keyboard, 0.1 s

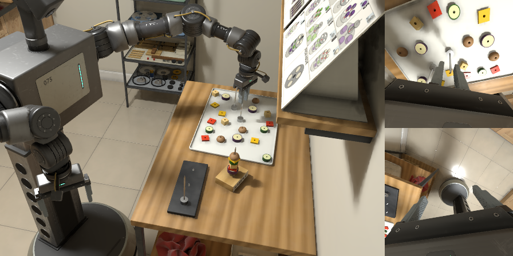R -324 829 667, 0 100 0, -89 0 -45, 110. L 248 931 1346, 0 100 0, -68 0 -73, 24. Base. Camera 1053, 2 63 77, 100 -3 0

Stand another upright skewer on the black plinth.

L> f10
